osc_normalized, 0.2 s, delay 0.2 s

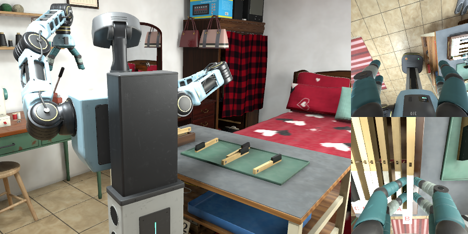R 397 -398 85, 0 -1 -100, -97 -22 0, 7, tips 19 -10 132, 19 13 131, -19 12 131, -19 -11 130. L 475 60 429, 0 0 -100, 0 -100 0, 112, tips 19 66 131, 19 -66 131, -19 -66 131, -19 66 131. Base. Camera -874 406 520, 81 -54 -23, -56 -83 0

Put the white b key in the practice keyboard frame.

[0.002, 0.001, -0.017, 0.000, 0.000, 0.000, 1.00, 0.000, 0.000, 0.000, 0.000, 0.000, 0.000, 0.000, 0.000, 0.000, 0.000, 0.000, 0.000, 0.000, 0.000, 0.000, 0.000, 0.000, 0.000, -1.00, 0.000, 0.000, 0.000, 0.000, 0.000, 0.000, 0.000, 0.000, 0.000, 0.000, 0.000, 0.000, 0.000, 0.000, 0.000]
